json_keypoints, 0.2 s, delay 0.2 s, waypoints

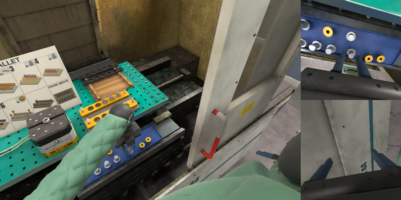R 240 -275 724, 81 8 -58, -57 -10 -81, 110. L 546 279 896, 0 0 -100, 8 -100 0, 32. Base. Camera 135 370 1568, 64 -32 -70, -49 -87 -4
{"right": {"points": [142.2, -284.9, 794.0, 276.7, -268.7, 777.4, 202.4, -281.4, 671.5]}, "left": {"points": [546.1, 278.8, 1016.1, 548.3, 252.6, 896.2, 543.9, 304.8, 896.1]}, "base": [0.0, 0.0, 0.000]}

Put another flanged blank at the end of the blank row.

{"right": {"points": [142.3, -284.8, 793.7, 276.8, -268.8, 777.3, 202.6, -281.9, 671.3]}, "left": {"points": [545.6, 277.5, 1004.8, 547.0, 251.9, 884.7, 543.2, 304.2, 885.0]}}
